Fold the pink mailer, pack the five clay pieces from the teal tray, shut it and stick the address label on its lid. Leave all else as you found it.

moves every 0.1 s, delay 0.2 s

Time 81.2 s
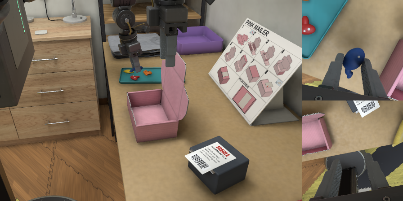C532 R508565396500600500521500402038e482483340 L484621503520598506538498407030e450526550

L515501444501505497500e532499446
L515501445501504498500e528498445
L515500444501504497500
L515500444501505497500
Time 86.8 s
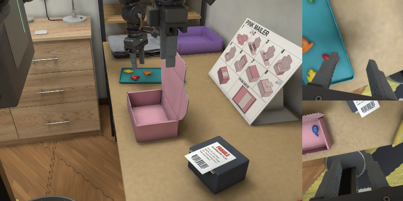C532 R508566396500600500521500402038e482483340 L487624520507600498447502415048e442525557

L510507526501520502500e499512504
L510507525502520502500
L511507525501520501500
L511507526501520501500e503505498
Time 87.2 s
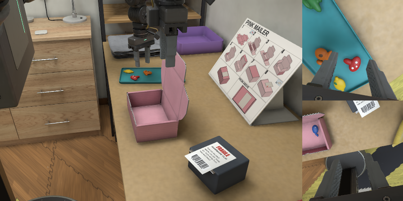C532 R508565396500600500521500402038e482483340 L491627531503600498425502434048e442528558

L510507526501520501500e504510498
L509506524502519502500e505513498
L506504515501512501500
hold
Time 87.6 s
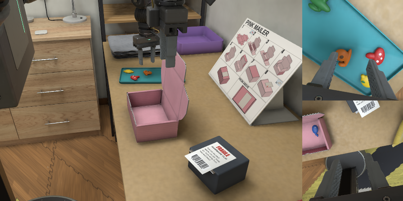C532 R508566396500600500521500402038e482483340 L495630541501600499409501458048e443531558

L500500501
hold
hold
L499511504500501500508
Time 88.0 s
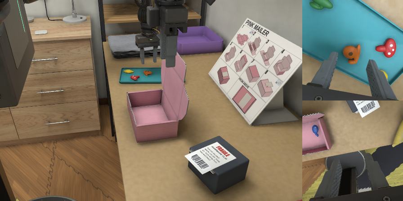C532 R508566396500600500521500402038e482483340 L497631545500600500405500468048e444533557

L498522507
L497529508500500500500
L498527507
L498525504
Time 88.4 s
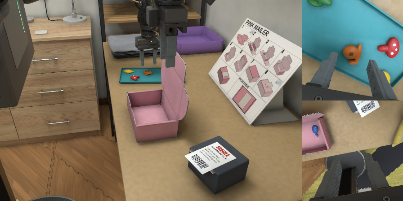C532 R508566396500600500521500402038e482483340 L497635547500600500405500468056e444536557

L499522501
L500514499
hold
hold
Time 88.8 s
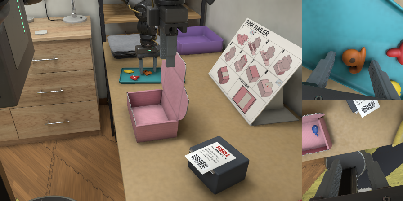C532 R508565396500600500521500402038e482483340 L496646549500600500405500468056e445543557

L500501500500500500497
hold
hold
L500501500500500500497
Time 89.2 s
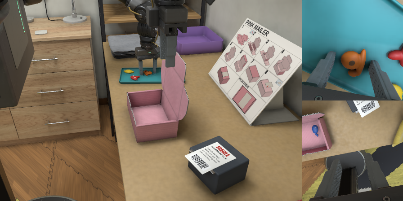C532 R508566396500600500521500402038e482483340 L496647549500600500405500468053e445543557

hold
L500501500500500500497
hold
L500501500500500500497
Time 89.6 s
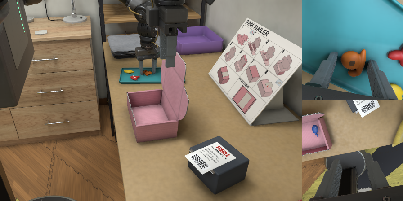C532 R508566396500600500521500402038e482483340 L496647549500600500405500468047e445543557

hold
L500501500500500500497
hold
L500501500500500500497
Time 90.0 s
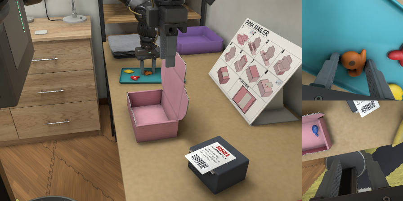C532 R508566396500600500521500402038e482483340 L496647549500600500405500468041e445543557

hold
L500501500500500500497
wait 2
L500498500
L500483499
L500465497
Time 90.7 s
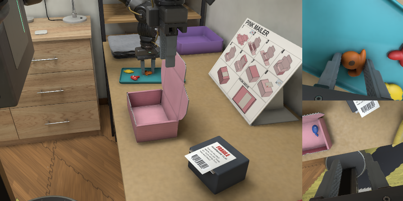C532 R508565396500600500521500402038e482483340 L496647549500600500405500468037e445543557

L498452490
L496452484
L497469487
L499489495
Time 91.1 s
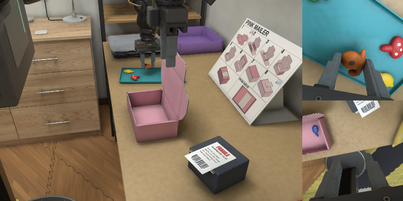C532 R508566396500600500521500402038e482483340 L496635547500600500405500468037e443536558

L499500500
hold
hold
L496498489499493499500
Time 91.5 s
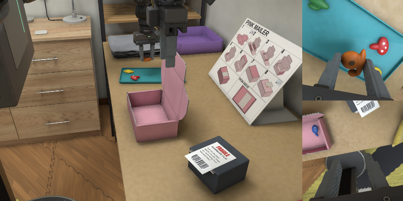C532 R508566396500600500521500402038e482483340 L495627544500600500405500468037e442531559

L492496478498485497500
L490496473498482496500
L490496472498482496500
L490496473497482496500e494499504
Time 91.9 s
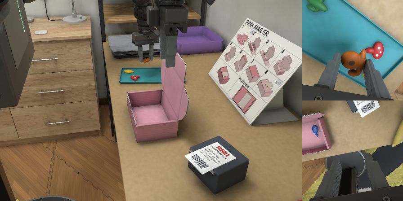C532 R508566396500600500521500402038e482483340 L493626540502600499409501459037e440531560

L491496473497481496500
L490496473497481496500
L490495473498482496500
L490495474498482496500
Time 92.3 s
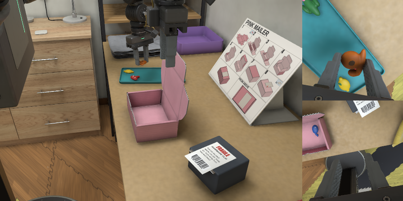C532 R508566396500600500521500402038e482483340 L489625528509600497423505436037e438531562

L491496473497482496500
L492497472497482496500
L493497470498482497500
L496497465498482496500
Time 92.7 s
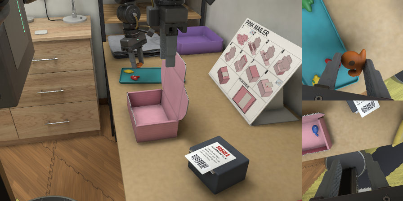C532 R508565396500600500521500402038e482483340 L485623517516599497443506418037e438532562

L501497460497482496500e527495475
L507499454497482496500
L512500449498483497500
L514501447498484497500
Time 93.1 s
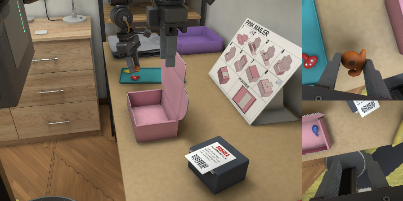C532 R508566396500600500521500402038e482483340 L484622503522598498466506406037e445531555

L516501447498484497500e538497444
L515501447498484496500e534489439
L515500447498484496500e529489438
L515500447498484496500e524495439
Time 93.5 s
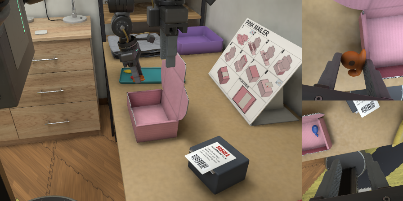C532 R508566396500600500521500402038e482483340 L489622482526597501489504401037e462531535

L515503449498485497500e519498441
L517515460498488497500e515510449
L519528473499491498500e510522466
L519539490499495499500e507532481
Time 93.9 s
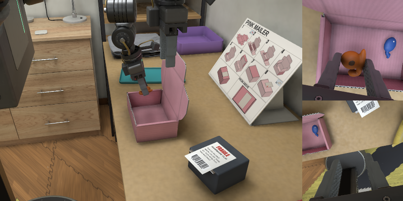C532 R508565396500600500521500402038e482483340 L495623460530595505512501401037e472528510

L516542500
L510535504
L503527502
L500514501
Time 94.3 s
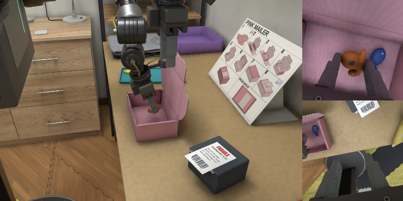C532 R508565396500600500521500402038e482483340 L503637453531595507521500402037e475539499

L499505501
hold
hold
hold
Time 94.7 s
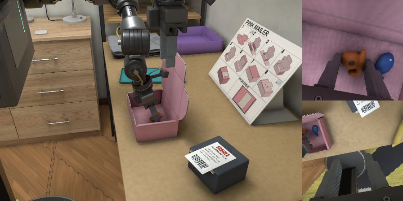C532 R508566396500600500521500402038e482483340 L504644453531595506521500402037e475544499

L500500500500500499518
hold
hold
hold
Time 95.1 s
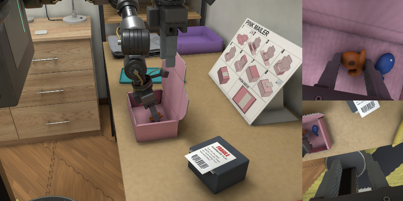C532 R508566396500600500521500402038e482483340 L504644454532595506520500402037e475545500

hold
hold
L500497500
L499492500
L495479499
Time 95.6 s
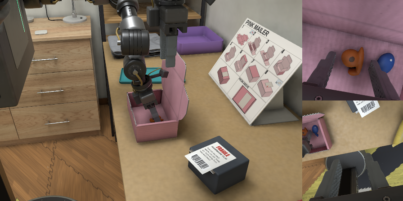C532 R508566396500600500521500402038e482483340 L504644454532594506520500402055e475545500

L489462498
L484454503500499501500
L481456514500499503500
L481468529499498504500e489470531
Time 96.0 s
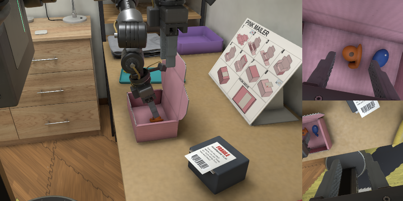C532 R508566396500600500521500402038e482483340 L502636453532594506520499402055e475538500

L483484544499497506500
L483495553498497507500
L484498556498497507500
L484498556498497507500
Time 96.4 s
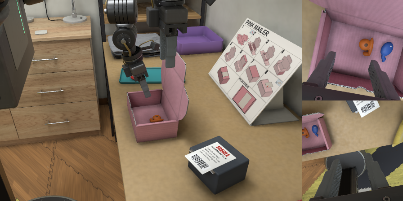C532 R508566395500600500521500402038e482484340 L494622464528596506523500403055e471527512

L484497555498497507500
L484498555498496507500e468497549
L484499555499496506500
L487502555498495506500
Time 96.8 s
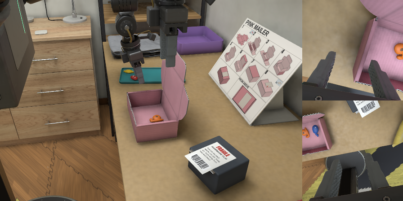C532 R508566396500600500521500402038e482483340 L488621487518598504527499404055e460526536

L490506556498492506500
L495511555498490506500
L499515554498488505500e476509522
L501518553499487505500
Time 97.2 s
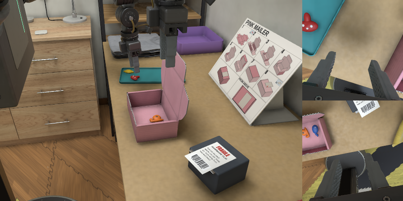C532 R508566396500600500521500402038e482483340 L483622510509600502535499406055e446527554

L502519553499486505500
L501515541499489504500
L501508522
hold
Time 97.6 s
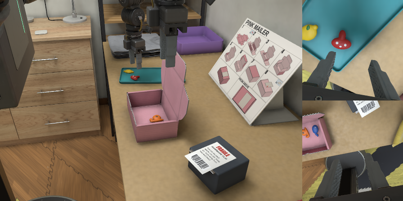C532 R508566396500600500521500402038e482483340 L483629532501600501551500414055e437532562

L500499499
hold
L500501499500499499505
L497511498500497500500
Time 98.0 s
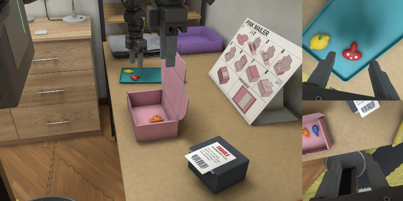C532 R508566396500600500521500402038e482483340 L483631537500600500555500417055e436533563

L494521496500495500500
L494527494500494500500
L495526495500495500500
L497525497500497500500
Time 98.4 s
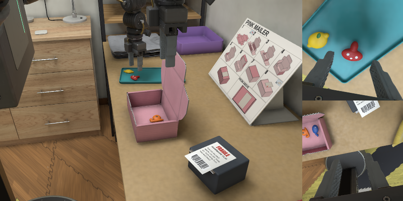C532 R508565396500600500521500402038e482483340 L482635536500600500558500419060e436536563

L499522499
L500514500
hold
hold
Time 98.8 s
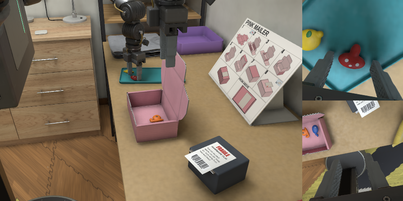C532 R508566396500600500521500402038e482483340 L481646535500600500562500422060e438543563

L500500500500500500497
hold
hold
L500500500500500500497
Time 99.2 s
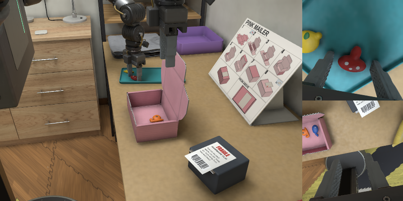C532 R508566396500600500521500402038e482483340 L481647535500600500562500422060e438544563

hold
L500500500500500500497
hold
L500500500500500500497
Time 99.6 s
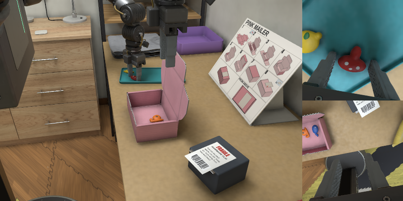C532 R508566396500600500521500402038e482483340 L481647535500600500562500422054e438544563

hold
L499501500500500500497
hold
L500500500500500500497
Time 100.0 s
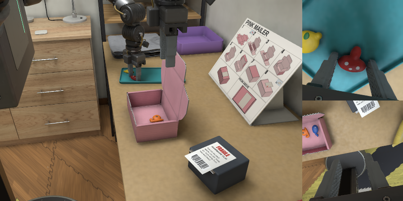C532 R508566396500600500521500402038e482483340 L481647535500600500562500422048e438544563

hold
L500500500
L500498500
L500483499
L501465497e497477501
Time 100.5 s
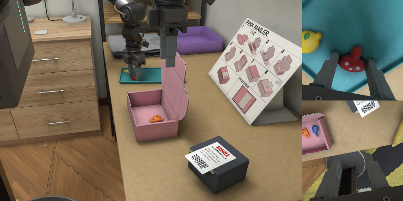C532 R508566396500600500521500402038e482483340 L481647535500600500562500422045e438544563

L503453490e499468499
L505452484
L504468487
L502488495
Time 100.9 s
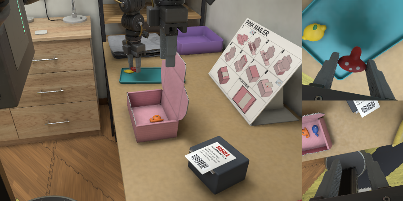C532 R508565396500600500521500402038e482483340 L481632533501600500562500422045e437536563

hold
hold
hold
L499495482502506496500
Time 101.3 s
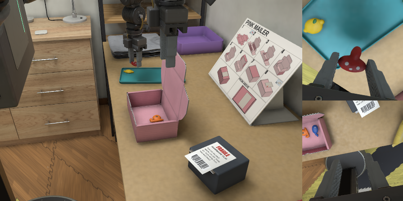C532 R508566396500600500521500402038e482483340 L482627530500600500562500422045e437531562

L499491465504512492500
L500489456505515490500
L501490455504514491500
L504492452504514492500e528491473
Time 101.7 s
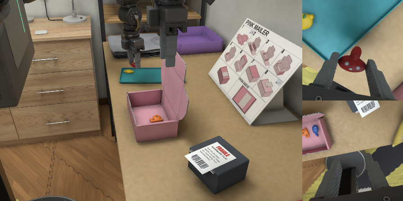C532 R508565396500600500521500402038e482483340 L482625522507600503553499415045e439530561

L507495449504512492500e534493465
L511497448503510493500e535495460
L514499447502508495500e535499456
L515500448502507496500e533499453
